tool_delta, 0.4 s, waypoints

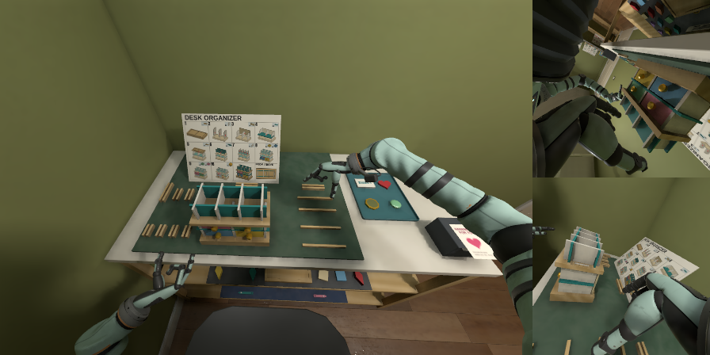R 168 438 373, -34 91 -24, -80 -15 58, 60, tips 12 -10 103, 13 87 104, 5 37 62. L -239 484 171, 7 -26 96, -100 -1 7, 48, tips 12 2 104, 13 -81 105, 5 -37 62. Base. Camera 1430, 0 72 69, 100 0 0

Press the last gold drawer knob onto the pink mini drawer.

R500500500500500500499t500500500i500502500m500500500 L495509495500500500512t500508499i500492499m500500500 B500500500
